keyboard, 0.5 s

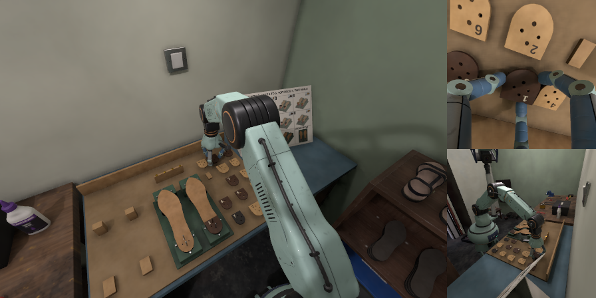R -52 639 626, 0 100 0, -93 0 -36, 49, tips 0 -33 146, 30 17 146, -27 15 146. Base. Camera 676, 0 68 73, 100 0 0

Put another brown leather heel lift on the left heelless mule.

> a16 r63 s77 x15
